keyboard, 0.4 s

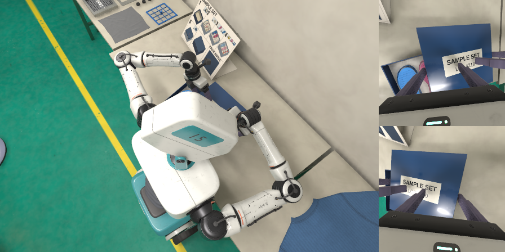R 212 1045 513, -14 93 33, 64 34 -69, 106. L 86 1041 654, 31 93 -18, 59 -34 -73, 105. Base. Camera 1214, 1 90 43, 100 -1 0

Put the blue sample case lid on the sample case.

R> a13 r1 w6 x6 L> a14 w5 x6
